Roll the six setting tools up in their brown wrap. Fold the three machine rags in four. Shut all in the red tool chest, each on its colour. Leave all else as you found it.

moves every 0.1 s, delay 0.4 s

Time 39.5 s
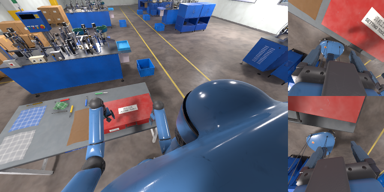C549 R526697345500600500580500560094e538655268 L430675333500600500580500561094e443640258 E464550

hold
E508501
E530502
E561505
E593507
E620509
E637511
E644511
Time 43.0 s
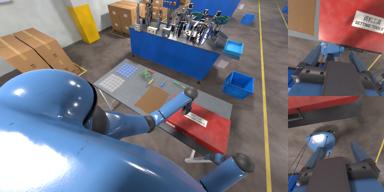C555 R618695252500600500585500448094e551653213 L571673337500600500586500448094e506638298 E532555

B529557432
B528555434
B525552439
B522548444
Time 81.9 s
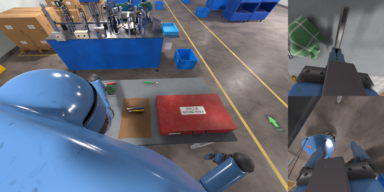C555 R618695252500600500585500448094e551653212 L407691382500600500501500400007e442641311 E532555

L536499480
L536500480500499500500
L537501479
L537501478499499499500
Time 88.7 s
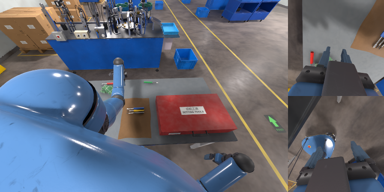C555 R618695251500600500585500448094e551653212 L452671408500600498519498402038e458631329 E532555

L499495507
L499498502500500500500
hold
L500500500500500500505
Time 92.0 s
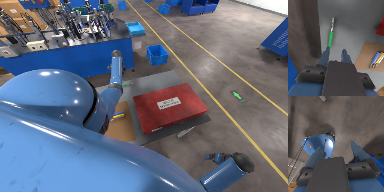C555 R618696252500600500585500448094e551653212 L448665421500600499522499402040e456618342 E532555

R500521500e500520500 L500521500e500520500
R500519500e500520500 L500518500e500520500
R500520499e500520500 L500519500e500520500
R500519499e500520500 L500518500e500520500
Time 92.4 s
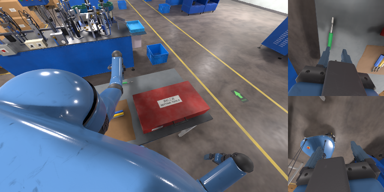C555 R618697251500600500585500448094e551653212 L448667420500600499522499402040e456618342 E532555

R499514500e501520500 L500514500e500519501
Re501513501 Le500512501
hold
hold
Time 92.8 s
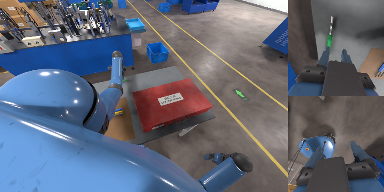C555 R618697252500600500585500448094e551653212 L448667420500600499522499402040e456618342 E532555

hold
hold
L505502505500500500503
L510503510501500500494
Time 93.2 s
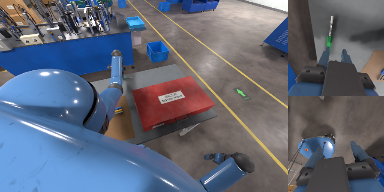C555 R618695251500600500585500448094e551653212 L448665420500600499522499402040e456618342 E532555

L514504514502500501500
L516507514502500501493
L514509513502500501500
L512510511503500501500
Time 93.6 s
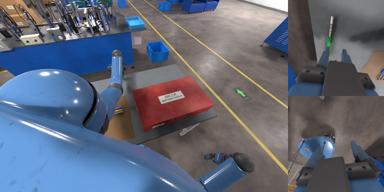C555 R618695252500600500585500448094e551653212 L449665421500600499522499402040e456617343 E532555

L509512509
L506514506502499500494
L504514504
L503515502
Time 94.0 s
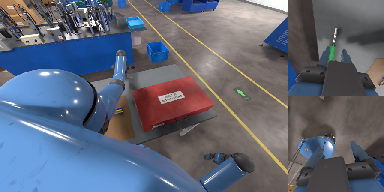C555 R618695251500600500585500448094e551653212 L455668427499600502522502402039e459612346 E532555

L502512501
L501509500
L500504500
L499501500500500500503
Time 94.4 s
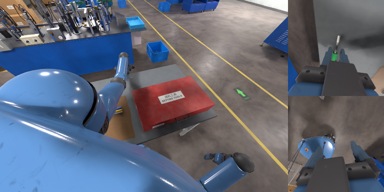C555 R618695251500600500585500448094e551653212 L459674430498600504523504403027e461610348 E532555

hold
hold
hold
L500500500500500500496
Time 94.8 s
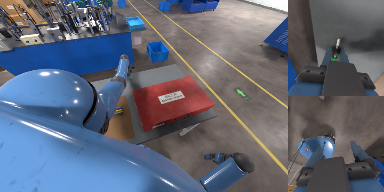C555 R618695251500600500585500448094e551653212 L459679431498600504523505403027e461609349 E532555

hold
hold
L500499500500500500492
hold
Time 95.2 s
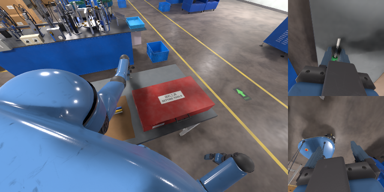C555 R618695251500600500585500448094e551653212 L459679431498600504523504403030e461608349 E532555

L500500500500500500493
hold
L500500500500500500494
hold
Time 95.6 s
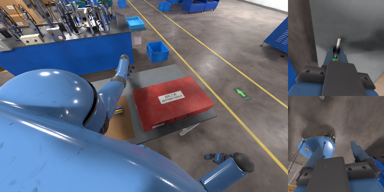C555 R618695251500600500585500448094e551653212 L459679431498600504523504403021e461608349 E532555

L500499500500500500497
hold
hold
hold
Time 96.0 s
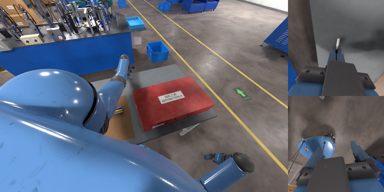C555 R618695251500600500585500448094e551653212 L459679431498600504523504403008e461608349 E532555

L500500499
hold
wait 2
L499492493500498500500
L497483486501496500500
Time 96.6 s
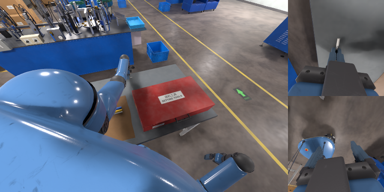C555 R618695251500600500585500448094e551653212 L459679431498600504523504403007e461608349 E532555

L495478479501493500500
L493476474500491499500
L492481473500488499500
L491489475500486499500
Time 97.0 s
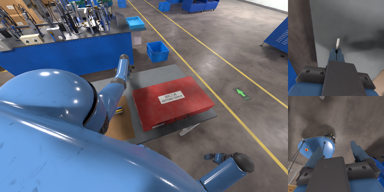C555 R618695251500600500585500448094e551653212 L459676429498600504525505403007e461611347 E532555

L491493477501484499500
L491494478501483499500
L491495479501483498500
L490496479502482498500
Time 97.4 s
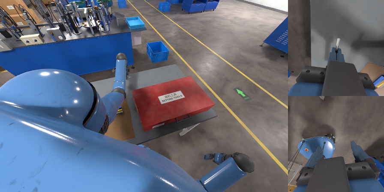C555 R618695252500600500585500448094e551653212 L456667418499600506540506408007e460624337 E532555

L489496480504482499500
L489496482506483499500
L489497482506483498500
L488498481506483498500
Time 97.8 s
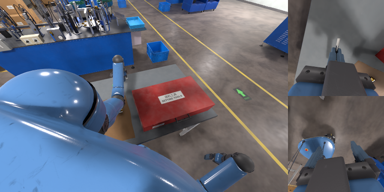C555 R618695251500600500585500448094e551653212 L452665409499600508562507422007e458632329 E532555

L488498481506483498500
L488497482505483498500
L488497483504483497500
L489498483504483497500
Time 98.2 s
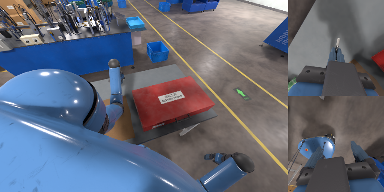C555 R618695251500600500585500448094e551653212 L447663400498599517581511443007e457639319 E532555

L489498483504483497500
L489498484503483497500
L490498484503483497500
L491498483503483497500
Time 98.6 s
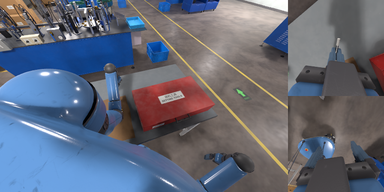C555 R618695252500600500585500448094e551653212 L441662392497597524594511467007e456644310 E532555

L492498483503483497500
L492499483502483497500
L493500484502484497500
L493500485502484496500
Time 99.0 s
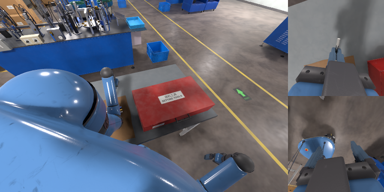C555 R618695251500600500585500448094e551653212 L437661385494596528599508494007e456647302 E532555

L493499484502483496500
L494499484503483496500
L496500484503484495500
L496500485503484494500
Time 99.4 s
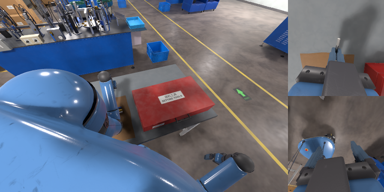C555 R618695252500600500585500448094e551653212 L433661377491595530598503520007e456649295 E532555

L496500485503484494500
L496500485502484494500
L497500485502484493500
L498501485502484493500
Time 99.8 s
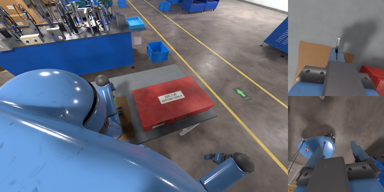C555 R618695252500600500585500448094e551653212 L431661370490594532589494544007e457651289 E532555

L497501486501484494500
L497501487501484494500
L498501487502484494500
L498501486502484495500
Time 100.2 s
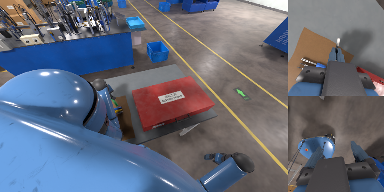C555 R618695251500600500585500448094e551653212 L429661363492594534574483565007e458652283 E532555

L498502485501484495500
L498502485501484494500
L498501486501484494500
L498502486500484494500
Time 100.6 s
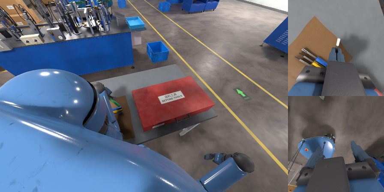C555 R618695251500600500585500448094e551653212 L428662357492594534554475580007e460653278 E532555

L498502485500483494500
L499502484501483495500
L499501484501484495500
L500501484500484495500
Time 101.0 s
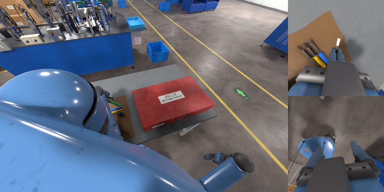C555 R618695252500600500585500448094e551653212 L427663351491594534530470591007e462653272 E532555

L500502484501483495500
L499503484501484495500
L499503487500489497500
L500502493500495499500
